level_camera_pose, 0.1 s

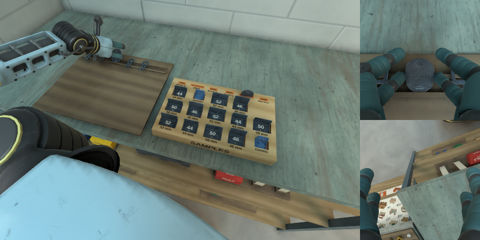R 465 278 -62, 0 100 0, -81 0 59, 112, tips 19 -66 131, 19 66 131, -19 66 131, -19 -66 131. L -257 415 614, 21 66 72, 96 0 -28, 37, tips 19 27 131, 19 -27 131, -19 -27 131, -19 27 131. Base. Head 36 56. Camera 465, 0 83 56, 100 0 0
R616570235500600500419500559112t500500500i500500500m500500500r500500500 L436604404521566572596500472037t500500500i500500500m500500500r500500500 B500500500 E500500

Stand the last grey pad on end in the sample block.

L435602401520568571596500472037m500501500r500499500
